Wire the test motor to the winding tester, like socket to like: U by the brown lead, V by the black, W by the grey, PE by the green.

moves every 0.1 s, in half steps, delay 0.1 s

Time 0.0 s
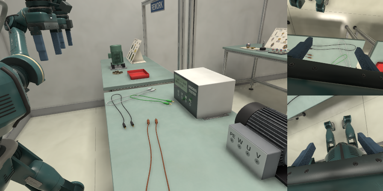C522 R421522400500600500508500400110e408481328 L399524485500600499491501600110e330494502

hold
B501499500
B504495499
B508490499
B511484498
B515479497
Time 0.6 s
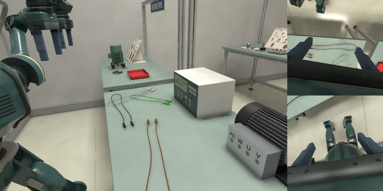C522 R423522398500600500508500400110e409481326 L401524483500600499491501600110e332494500

B518476497
B521472497
B522469496
B524466495
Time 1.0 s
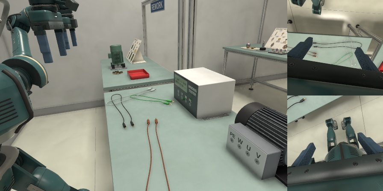C522 R431522387500600500507500400110e417481316 L410524473500600499492501600110e342494491

B526465495
B527464495
B527464496
B527464496
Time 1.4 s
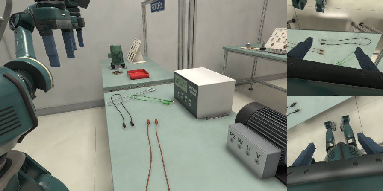C522 R444522372500600500506500400110e428481301 L424524457500600499493501600110e356494477

B527464495
B525466495
B522469496
B520472497
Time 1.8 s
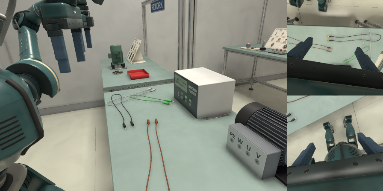C522 R458522354500600500504500400110e442481282 L439524440500600499495501600110e372494459

B518476497
B515480497
B512484498
B508489499
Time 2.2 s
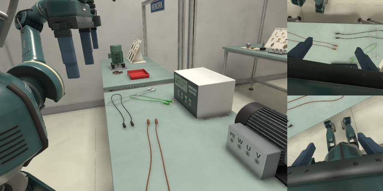C522 R465522345500600500503500400110e447481274 L447524431500600499496501600110e379494452

B504494499
hold
hold
hold
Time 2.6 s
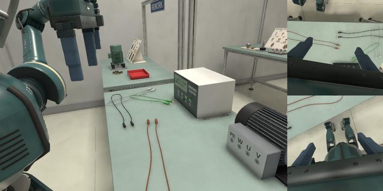C522 R467522341500600500503500400110e450481271 L449524428500600499496501600110e382494449

hold
hold
hold
L499500502500498500500
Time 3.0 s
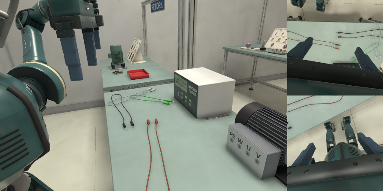C522 R467522342500600500503500400110e449481271 L449524428500600499496501600110e382494449

L500502506498494499500
L502504509498488499500
L500506513498484499500e497510510
L501508517496480499500e498514514
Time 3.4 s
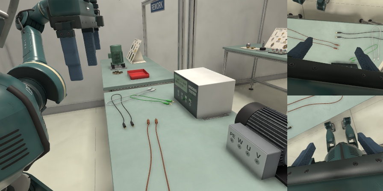C522 R467522342500600500503500400110e450481271 L449525429501600498490502599110e381494449

L502512520494476498500e496518513
L502514521494470498500e496520513
L503514526494466500500e497522518
L502518528494462500500e496524520
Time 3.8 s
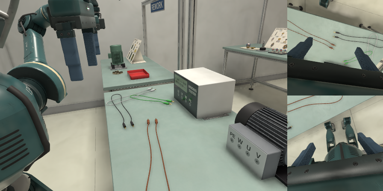C522 R467522342500600500503500400110e450482271 L450527433502600494470506595110e380498452

L503522530491460502500e496526520
L505526531491456502500e498530520
L505530531491452503500e499534523
L505532531490450505500e499536523
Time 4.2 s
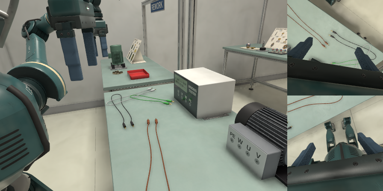C522 R467522342500600500503500400110e450481271 L451533441504599488438512578110e379506458

L507536531489448507500e501538523
L510540530489446509500e505540525
L512546529488442511500e507542525
L513550527490442512500e510544524
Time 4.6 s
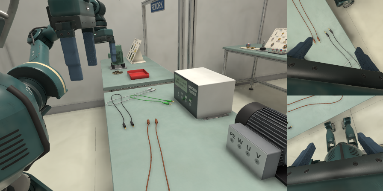C522 R467522342500600500503500400110e450481271 L453542447503598481412512545110e381515463

L514554523490440514500e511548524
L517556520488440517500e516548524
L521558515490438520500e523546522
L522560511494440521500e525548520
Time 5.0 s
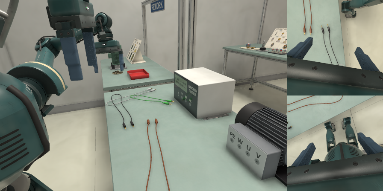C522 R467522342500600500503500400110e450481271 L456554451501596474400502501110e384525468

L524564505495438524500e530548519
L525564499496440526500e532546518
L526564495498440527500e537544515
L530564490500440527500e540540512
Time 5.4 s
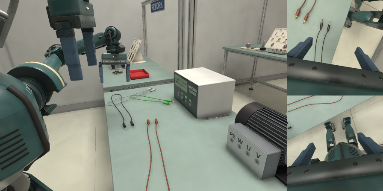C522 R467521342500600500503500400110e450481271 L462568451496595470411483458110e391535472

L529562486504440528500e543540511
L531562482508442530500e548538508
L532558478510444528500e550530507
L533558474515444527500e553530504
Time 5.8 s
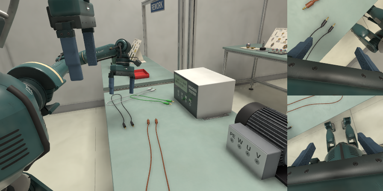C522 R467522342500600500503500400110e450481271 L468580448489595471438470427110e399541474

L533554474518444524500e554526500
L531550474520446523500e555522498
Re502496499 L531546472525448522500e558514495
Re502502499 L531544472527448521500e559508493
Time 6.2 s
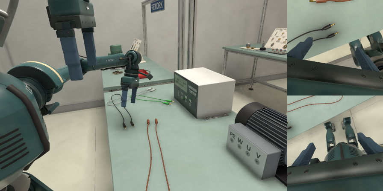C522 R467521342500600500503500400110e450481271 L475591442481596478478474406110e410547474

L531538474531448516500e559506491
L528536477532450512500e553504489
L527532479535450509500e554498487
L527528481536452505500e555490485
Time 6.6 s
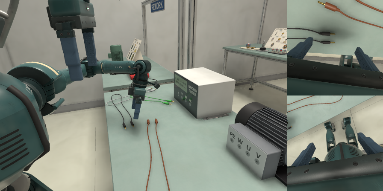C522 R467522342500600500503500400110e450482271 L482600436476597495522500403110e426548471

L526522483537454501500e551488484
L526518489539454497500e549486482
Re502496499 L525516493538456493500e546484478
L526512495536458490500e542478477
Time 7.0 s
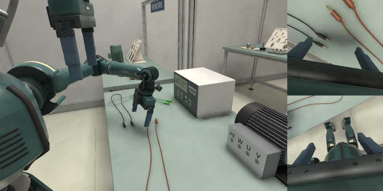C522 R467521342500600500503500400110e450481271 L488604434476596514554525420110e437545467

L525508499538460486500e540480479
L524502503536462484500e539478476
L524500505535464481500e534474477
L525498508534466477500e532476476
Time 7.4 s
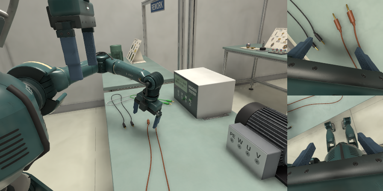C522 R467522342500600500503500400110e450481271 L492606434479593531575536444110e444542464

L524494509532468476500e530474476
L522492511530470476500e528474475
L521488513528474475500e523478478
L521488513526476477500e518476481
